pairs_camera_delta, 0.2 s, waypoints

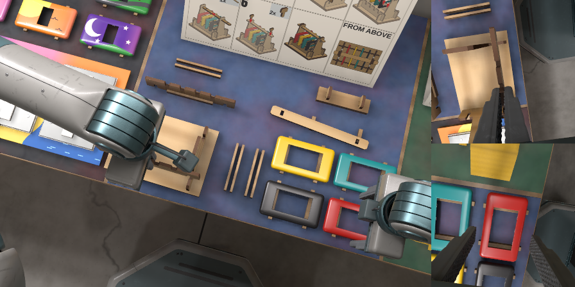R 276 146 935, -2 21 98, -25 95 -20, 81. L -119 29 869, -2 21 98, -29 93 -20, 5. Base. Camera 1001, 2 -21 -98

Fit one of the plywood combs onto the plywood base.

R: position x=+3 y=+1 z=+2 rotation rx=-0.1 ry=+0.5 rz=+0.8 | L: position x=+1 y=+5 z=+38 rotation rx=+0.1 ry=+0.2 rz=-0.1 grip=-5 | base forward=+0 left=+0 turn_left=+0.0
